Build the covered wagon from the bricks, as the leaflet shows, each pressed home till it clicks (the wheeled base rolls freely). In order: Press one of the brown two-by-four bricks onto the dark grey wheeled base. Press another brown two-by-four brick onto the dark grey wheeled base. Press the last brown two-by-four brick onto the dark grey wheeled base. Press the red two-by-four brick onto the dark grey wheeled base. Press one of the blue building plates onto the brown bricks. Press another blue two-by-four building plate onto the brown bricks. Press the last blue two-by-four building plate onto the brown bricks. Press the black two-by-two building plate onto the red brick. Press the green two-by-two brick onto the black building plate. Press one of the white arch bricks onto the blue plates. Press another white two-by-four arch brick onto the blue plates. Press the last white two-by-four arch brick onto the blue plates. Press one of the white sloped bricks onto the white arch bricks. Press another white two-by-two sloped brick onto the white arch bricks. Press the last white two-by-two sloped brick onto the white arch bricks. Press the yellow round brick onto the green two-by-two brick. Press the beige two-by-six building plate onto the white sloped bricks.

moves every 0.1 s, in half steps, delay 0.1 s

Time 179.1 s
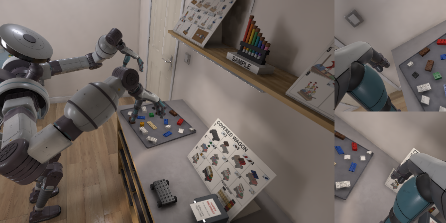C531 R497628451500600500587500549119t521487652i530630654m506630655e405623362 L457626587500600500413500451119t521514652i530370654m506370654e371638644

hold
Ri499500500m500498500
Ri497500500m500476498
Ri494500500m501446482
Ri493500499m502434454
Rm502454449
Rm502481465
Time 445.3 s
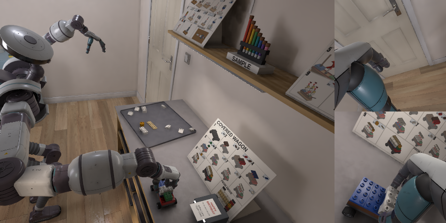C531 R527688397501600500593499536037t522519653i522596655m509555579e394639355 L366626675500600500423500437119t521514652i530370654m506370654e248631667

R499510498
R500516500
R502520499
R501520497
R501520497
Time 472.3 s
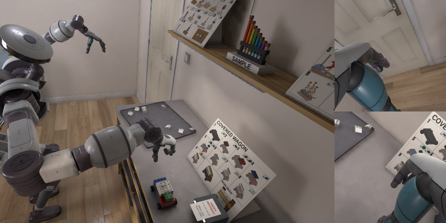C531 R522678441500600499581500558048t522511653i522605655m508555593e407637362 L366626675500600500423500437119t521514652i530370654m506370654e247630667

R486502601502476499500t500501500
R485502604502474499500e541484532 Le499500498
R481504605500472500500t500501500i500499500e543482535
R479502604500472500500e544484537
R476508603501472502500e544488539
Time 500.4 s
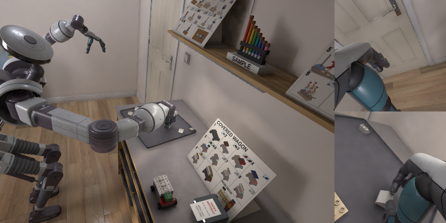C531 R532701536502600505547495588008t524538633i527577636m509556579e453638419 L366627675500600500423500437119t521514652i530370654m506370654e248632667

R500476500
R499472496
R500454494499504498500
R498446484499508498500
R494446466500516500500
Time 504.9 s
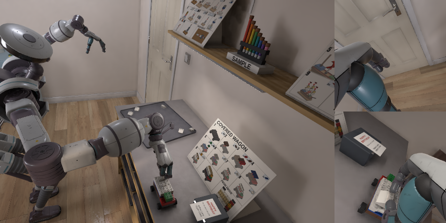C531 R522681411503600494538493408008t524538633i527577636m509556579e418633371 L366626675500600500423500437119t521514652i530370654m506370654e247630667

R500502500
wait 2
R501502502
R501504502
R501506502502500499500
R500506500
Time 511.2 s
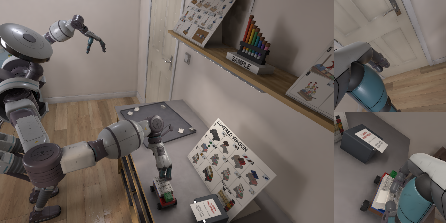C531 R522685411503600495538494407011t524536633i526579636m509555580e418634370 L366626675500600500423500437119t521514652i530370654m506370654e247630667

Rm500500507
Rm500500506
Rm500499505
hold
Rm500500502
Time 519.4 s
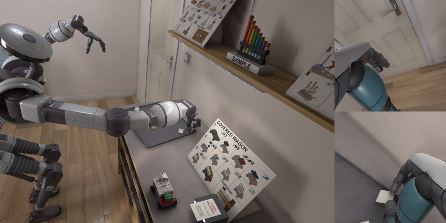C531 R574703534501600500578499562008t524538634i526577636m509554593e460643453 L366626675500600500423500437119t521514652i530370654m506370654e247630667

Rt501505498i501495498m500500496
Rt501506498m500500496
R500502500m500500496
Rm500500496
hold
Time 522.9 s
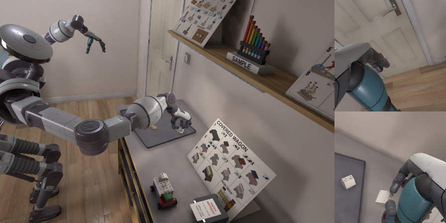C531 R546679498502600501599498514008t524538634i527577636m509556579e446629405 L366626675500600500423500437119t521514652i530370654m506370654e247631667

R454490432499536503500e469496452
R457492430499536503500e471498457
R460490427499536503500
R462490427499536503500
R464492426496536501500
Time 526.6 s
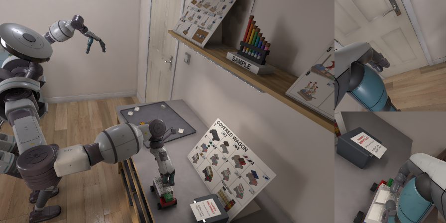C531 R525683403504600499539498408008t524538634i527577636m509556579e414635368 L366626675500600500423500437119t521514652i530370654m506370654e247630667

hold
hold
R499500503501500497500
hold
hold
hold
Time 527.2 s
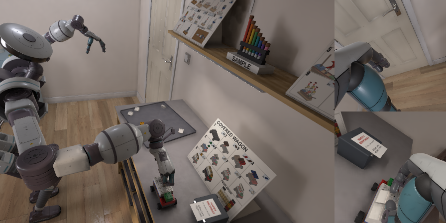C531 R525683404505600500539498408008t524538634i527577636m509556579e414635367 L366626675500600500423500437119t521514652i530370654m506370654e247630667

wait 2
R502500499
R502502499
hold
R500504500
hold
R500504500
R500504500
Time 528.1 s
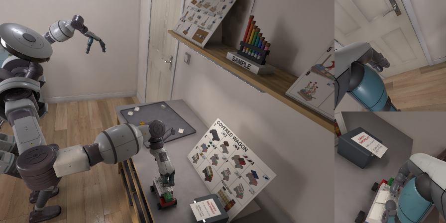C531 R525684404505600500539498408008t524538634i527577636m509556579e414635367 L366626675500600500423500437119t521514652i530370654m506370654e247630667

R500506500
R500500500
hold
hold
hold
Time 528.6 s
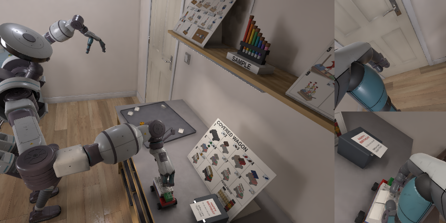C531 R525684404505600500539498408008t524538633i527577636m509556579e414635367 L366627675500600500423500437119t521514652i530370654m506370654e247630667

hold
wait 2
Rt500504499i500497499
Rt500501500i500499500
Rt500499500i500501500
hold
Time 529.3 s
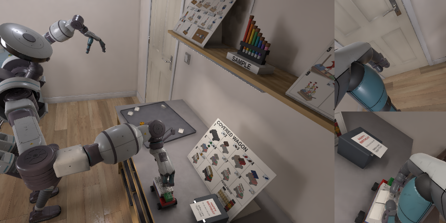C531 R525684404505600500539498408008t524538634i526577636m509556579e414635367 L366626675500600500423500437119t521514652i530370654m506370654e247630667

Rt500498500i500502500
Rt500498500i500502500m500500501
hold
hold
hold
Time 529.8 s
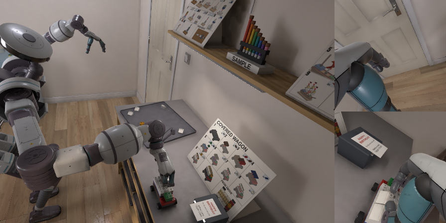C531 R525684404505600500539498408011t524536633i526579636m509556579e414635367 L366626675500600500423500437119t521514652i530370654m506370654e247630667

hold
R502496499
R500492500
R500490500m500499503
R500492500t500503500i500498500m500499513
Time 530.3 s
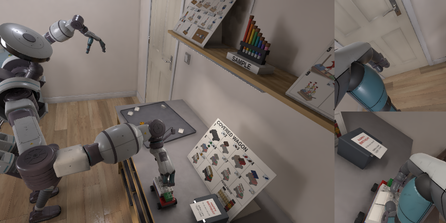C531 R525683404505600500539498408012t524536634i526579636m509556580e414635367 L366626675500600500423500437119t521514652i530370654m506370654e247630667

R502496499496500501500t500506500i500494500
R503500501495500504500
R503502503493502505500i501494500
Rt500502500i501495500
R501500502496500501500t500502500
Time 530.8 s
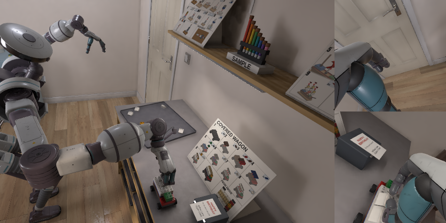C531 R526682404503600496539496408002t524542634i527572636m509554592e416635369 L366626675500600500423500437119t521514652i530370654m506370654e247630667

Rt500503500
Rt500500499i500499499
Rt500501499i500498499m500500499
Rt500501500i500501500m500500501
Rt500501500i500500499m500500501
Rt500502499i500499499m500500498
R499506503t500502500i500501500m499500500
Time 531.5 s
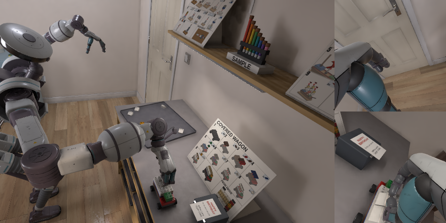C531 R526682404502600495539495408000t524544633i527569635m509554593e417635369 L366626675500600500423500437119t521514652i530370654m506370654e247630667

R498512505i500501501m500500501
R500514504
R501514502
R500518500
R502518499t500500501
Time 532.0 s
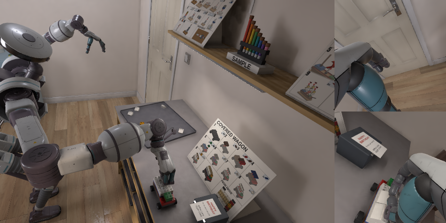C531 R525684405503600495539495408000t524547632i528570635m509555593e417635369 L366626675500600500423500437119t521514652i530370654m506370654e247630667

R501518497i499500501
R501520497i500499500m500500499
R501522497t500500501m500500496
R501524497
Rm500500496
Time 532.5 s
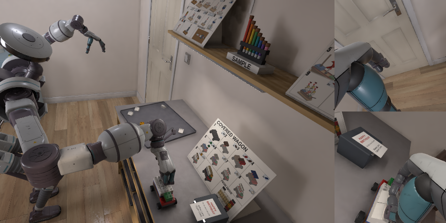C531 R526684405503600495539495408000t524548631i528570634m509555591e417635369 L366627675500600500423500437119t521514652i530370654m506370654e247630667

Rm500500496
R499524496
R499524496
R499524496
R500526496
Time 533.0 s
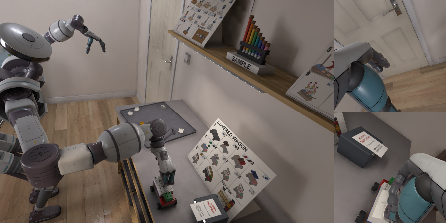C531 R526685405503600495539495408000t524549631i528569633m509555586e417635369 L366627675500600500423500437119t521514652i530370654m506370654e247630667

hold
hold
hold
R501508497
R499510496
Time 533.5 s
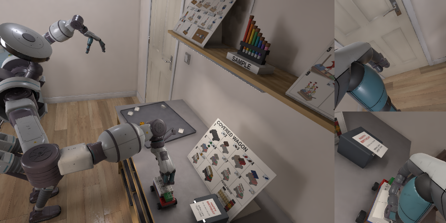C531 R526685405503600495539495408000t524549631i528569633m509555586e417635370 L366627675500600500423500437119t521514652i530370654m506370654e247630667

R499504496i500500501m500500499
R497498497
R499490498t500498501i500501501m500500501
R499484498t500497501i499503501m500500505
R500488500t500496501i499504501m500500507
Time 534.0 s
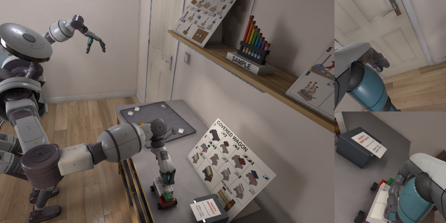C531 R526683404502600495539495408000t524547633i528569635m509555586e417635369 L366626675500600500423500437119t521514652i530370654m506370654e247630667

R500496500
Rt500498500
hold
R500500500
R500496500
R500488500
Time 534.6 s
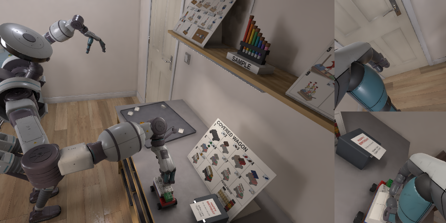C531 R526682404502600495539495408000t524544633i527573636m509555592e417635369 L366626675500600500423500437119t521514652i530370654m506370654e247630667

R500478500
R500470504
R499468520
R497472539500498500500
R496484563
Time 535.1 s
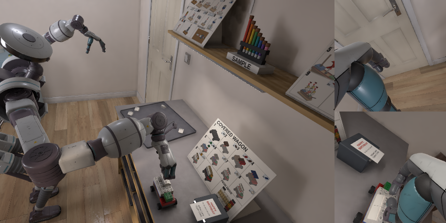C531 R525675407502600495539495408000t524544633i527573636m509555592e418634370 L366626674500600500423500437119t521514652i530370654m506370654e247630667

R496496580501498502500
R494504594501496502500e538492535
R492508599t500499500i500501499e540490539
R492506601500496500500t500498500i500502499
R492508601501494502500t500499500i500501500
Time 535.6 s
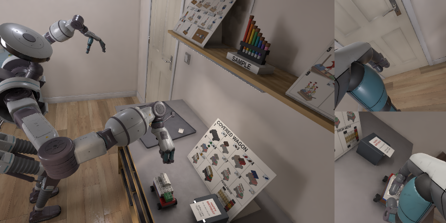C531 R524675430502600496542495409000t524543633i527573635m509555592e426633378 L366627675500600500423500437119t521514652i530370654m506370654e247630667

R492506601501494502500t500497500i499503500
R492506601501494502500t500498500i500502500
R495504602500494500500t500496500i499504500e541494553
R496506604500494500500t500499500i500501500e544492561
R496506604503494501500t500497500i499503500e542494561
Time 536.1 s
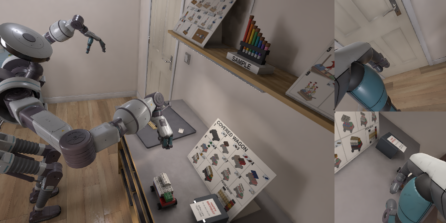C531 R522676457502600496547495412006t524540633i526577635m509555592e437632391 L366626675500600500423500437119t521514652i530370654m506370654e247630667

R493506603503494501500i500502500e541498564
R494502600503494501500e536486563
R496504599501494502500e533464567
R498506599500494500500e530444570
R499506601502492499500e528438575 Le499500498
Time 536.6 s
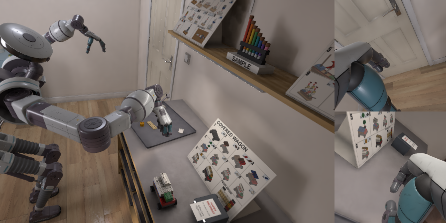C531 R521678485501600497552496414009t524538633i526579635m509555592e448628409 L366626674500600500423500437119t521514652i530370654m506370654e247630667

R499504601502492499500e525448578
R498502603503492501500e522456583 Le497498499
R497506601503494501500e521464586
R498512599500494500500e520484584
R501510600500492500500e518496583 Le500502500
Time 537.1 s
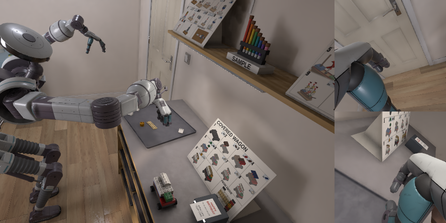C531 R520680512501600497557497418009t524538633i526579635m509555592e455615431 L366627675500600500423500437119t521514652i530370654m506370654e247629667

R500512598502492499500e515500582
R496512599502494499500e513506582
R498504603502494499500e509500588
R498510603502492499500e508504591
R498512603502492499500e503510590
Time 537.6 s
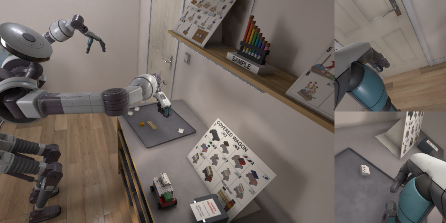C531 R520682539501600498562498421009t524538633i526579635m509555592e459614454 L366626674500600500423500437119t521514652i530370654m506370654e247629667

R499508603502494499500e500510592
R499508601500494500500e494508594
R499508601502494499500e492510595 Le500502500
R499508601502494499500e486510595
R497514601500494500500e483518598 Le505508502
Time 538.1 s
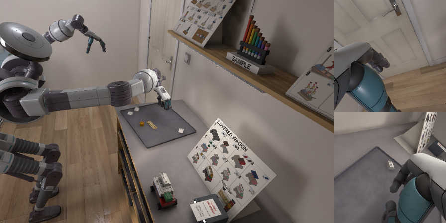C531 R519685567500600499566499425009t524538633i526579635m509555592e458617480 L366627674500600500423500437119t521514652i530370654m506370654e246629667

R496504606501494497500e475510601
R495514602501496497500e472522602
R499504601503496497500e465516602
R499516590502496499500e461524597
R499518579501496497500
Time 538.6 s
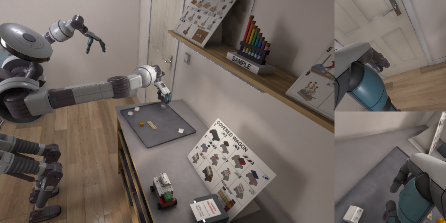C531 R518687594500600499569500428009t524538633i526579635m509555592e451622508 L366626675500600500423500437119t521514652i530370654m506370654e247629667

R499534556
R500542534501498497500
R502544516
R502538506
R501524502
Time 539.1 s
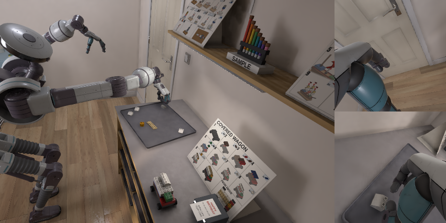C531 R518696605500600499571499429009t524538633i526579635m509555592e443630524 L366626675500600500423500437119t521514652i530370654m506370654e247629667

R500514500
hold
hold
R500500500
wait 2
R500502500
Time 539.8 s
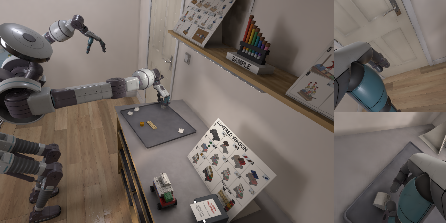C531 R519699605501600500571499429009t524538633i526579635m509555592e443632524 L366626675500600500423500437119t521514652i530370654m506370654e247629667

R502506499
R503508501
R503508501
R503508501
R502506499
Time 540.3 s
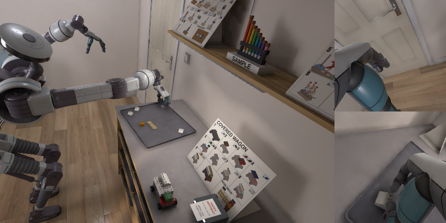C531 R519701606501600500571499429009t524538633i526579635m509555592e443633525 L366627675500600500423500437119t521514652i530370654m506370654e247629667

R500506500
R501504497
R501504497
R500504500
R498504501
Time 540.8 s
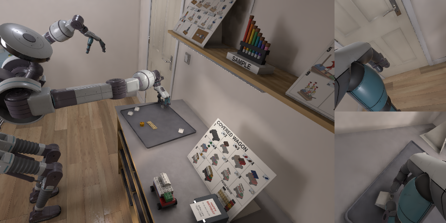C531 R519702605501600500571499429009t524538633i526579635m509555592e443634525 L366626675500600500423500437119t521514652i530370654m506370654e247629667

hold
R502504499t500499501
R502504499
R500504500
R500504500
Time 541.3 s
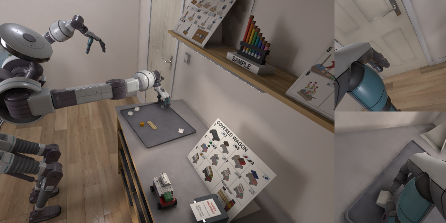C531 R519703605501600500571499429010t524537634i526579635m509555592e443634525 L366626675500600500423500437119t521514652i530370654m506370654e247629667

R500504500
R498504501
R500500500
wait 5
R498498501
R498496501
hold
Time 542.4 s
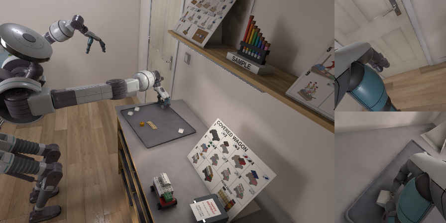C531 R519703605501600500571499429010t524537634i526579635m509555592e443634525 L366626675500600500423500437119t521514652i530370654m506370654e247629667

R497498499
hold
R498502501
hold
hold
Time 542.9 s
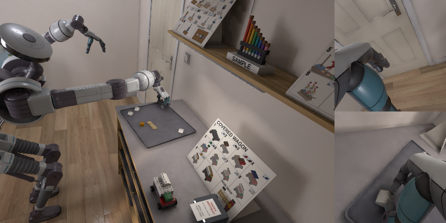C531 R519702605501600500571499429010t524537634i526579635m509555592e443634525 L366626675500600500423500437119t521514652i530370654m506370654e247629667

hold
Rt500502500i500498500
Rt500505500i500495500
hold
Rt500499500i500499500
Rt500501498i500498498
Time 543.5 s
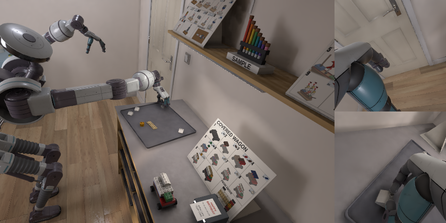C531 R519702605501600500571499429007t524539634i526577636m509555592e443634525 L366626675500600500423500437119t521514652i530370654m506370654e247629667

Rt501504497i501496497m500500496
Rt501506497i501495497
R500502500i501495498m500500496
Rm500500496
R500502500m500500496
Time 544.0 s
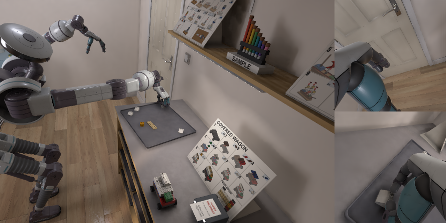C531 R519703605501600500571499429008t524538633i526577635m509555588e443634525 L366626675500600500423500437119t521514652i530370654m506370654e247629667

R500504500m500500496
hold
Rm500500496
R500502500
Rm500500496
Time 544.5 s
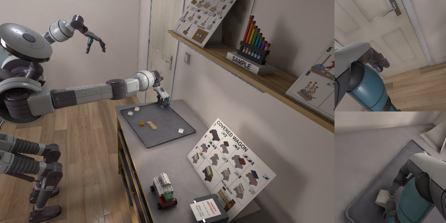C531 R519703605501600500571499429008t524538633i526577635m509555583e443634525 L366626675500600500423500437119t521514652i530370654m506370654e247629667

hold
hold
hold
R500500500
R500498500
R500494500
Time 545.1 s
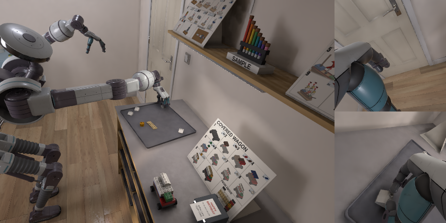C531 R519703605501600500571499429008t524538633i526577635m509555579e443634525 L366626675500600500423500437119t521514652i530370654m506370654e247629667

R500490500
R500490500
R500490500
hold
hold
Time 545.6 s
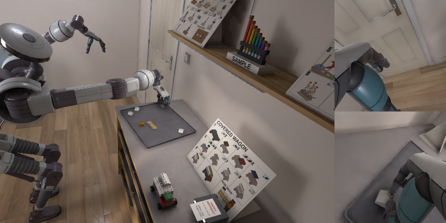C531 R519700605501600500571499429008t524538633i526577635m509555579e444633524 L366626675500600500423500437119t521514652i530370654m506370654e247629667

hold
R500494500
R500486500
R502476499
R502468499
R502456493
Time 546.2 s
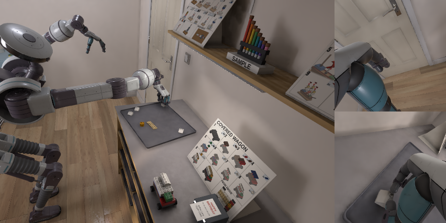C531 R519698605501600500571499429008t524538633i526577635m509555579e444632524 L366626675500600500423500437119t521514652i530370654m506370654e247629667

R502448482
R502450459e525462452
R501460438498502501500e531462429
R501472415499504503500e540470406
R500484402501504502500e543476390
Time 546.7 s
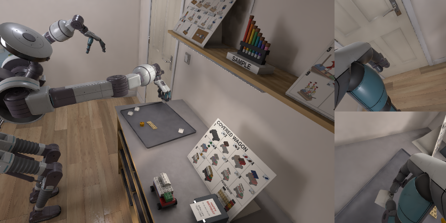C531 R519685597502600499570498429008t524538633i526577635m509555579e448623514 L366626675500600500423500437119t521514652i530370654m506370654e246629667

R502488397501506502500e536478389
R501488397
R500490396499504503500
R500492391499506503500
R503490392499506503500e512486400
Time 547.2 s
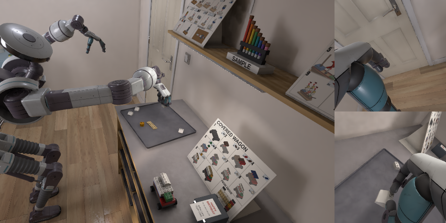C531 R519682571502600500568499426008t524538633i526577635m509555579e457618485 L366626675500600500423500437119t521514652i530370654m506370654e247629667

R504492394499506503500e507486404
R502488395499506503500e502490406 Le500498500
R502486395498506501500e496476408 Le497494499
R504486396498508501500e488462415
R502494395499508503500e489478417 Le500500500
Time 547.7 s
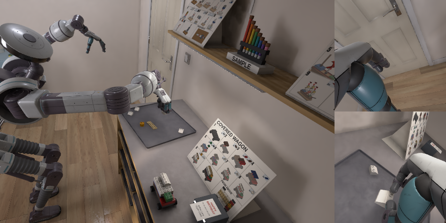C531 R520678543502600500564499423008t524538633i526577635m509555579e459614458 L367626675500600500423500437119t521514652i530370654m506370654e247629667

R502492397499506503500e488494411
R502486395500506500500e484492410
R499496392498508501500e481502413
R502492397498508501500e480504416 Le503504501
R505492398498506501500e476504417
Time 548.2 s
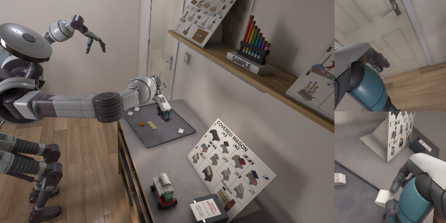C531 R520676514502600499559498419008t524538633i526577635m509555579e454611434 L366627674500600500423500437119t521514652i530370654m506370654e247630667

R506490395500506500500e472502419
R504496394499508503500e471512421 Le500500500
R507490397498508501500e470510426
R507494397498506501500e467508427
R506496395500506500500e465512428
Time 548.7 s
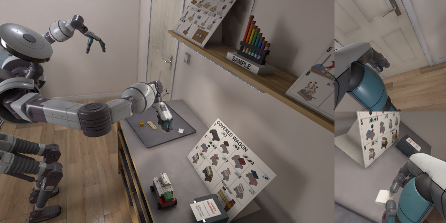C531 R521674486501600498553498416008t524538633i526577635m509555579e447613412 L366626675500600500423500437119t521514652i530370654m506370654e247629667

R507494397498506501500e464516432
R508492399497506499500e463522435
R505496398498506501500
R507494397500506500500
R507496397500506500500
